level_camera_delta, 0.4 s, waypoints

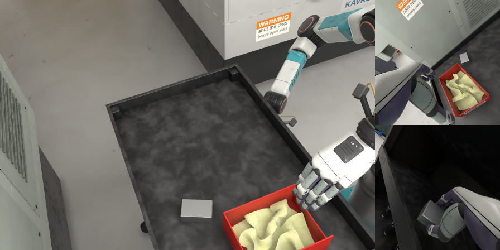R 165 1064 765, -20 93 -29, -47 -36 -81, 44, tips 15 17 122, 22 77 123, 5 77 123, -13 77 120, -28 73 107. L 218 616 380, 0 100 0, 93 0 36, 93, tips 15 10 122, 21 -103 119, 4 -105 123, -13 -106 119, -28 -102 98. Camera 1698, -6 74 67, 100 8 0

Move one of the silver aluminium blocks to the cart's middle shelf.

R460534480502523495485t503539485i499479497m500485496r501496499 L500500500500500500500
